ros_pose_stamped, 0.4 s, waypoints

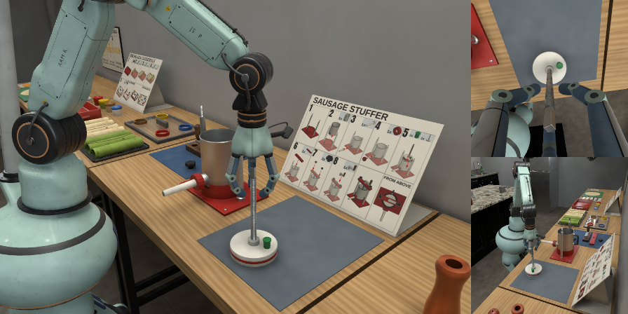R 281 -360 176, -1 0 -100, -65 -76 0, 34, tips 0 -25 146, 22 13 146, -22 12 146. Base. Camera -196 -913 566, 57 72 -40, 78 -62 -3
pose: {position: {x: 0.2806, y: -0.3601, z: 0.1763}, orientation: {x: 0.938, y: -0.346, z: -0.002, w: 0.001}}
gripper: {position: 0.0342}
thumb: {thumb_x: 0.0000, thumb_y: -0.0251, thumb_z: 0.1463}
index: {index_x: 0.0220, index_y: 0.0128, index_z: 0.1465}
middle: {middle_x: -0.0217, middle_y: 0.0122, middle_z: 0.1464}
base: {forward: 0.0000, left: 0.0000, turn_left: 0.000}

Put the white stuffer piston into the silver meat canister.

pose: {position: {x: 0.2814, y: -0.3605, z: 0.1762}, orientation: {x: 0.938, y: -0.346, z: -0.003, w: 0.001}}
gripper: {position: 0.0204}
thumb: {thumb_x: 0.0000, thumb_y: -0.0179, thumb_z: 0.1463}
index: {index_x: 0.0152, index_y: 0.0083, index_z: 0.1465}
middle: {middle_x: -0.0150, middle_y: 0.0088, middle_z: 0.1464}
base: {forward: 0.0000, left: 0.0001, turn_left: 0.000}
